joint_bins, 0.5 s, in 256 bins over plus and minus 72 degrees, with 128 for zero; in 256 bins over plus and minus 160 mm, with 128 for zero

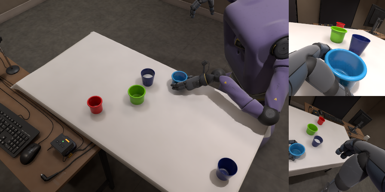R joints 138 10 -73 96 -94 106 -96, 489 9 337, 0 1 -100, 100 0 0, 83, tips 17 -11 104, 26 92 107, 7 92 107. L joints 57 50 -55 125 13 -62 124, 606 166 36, 44 -67 -60, -83 -55 0, 83, tips 18 9 104, 26 -91 107, 7 -91 107. Torso joints 155. Camera 935 1015 967, -10 -64 -76, -99 16 0

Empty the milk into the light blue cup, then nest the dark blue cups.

117 138 122 135 122 103 133 255 128 128 128 128 128 128 128 128 128 125 147 134 141 137 133 131 255 127 128 128 128 128 128 128 128 128 128
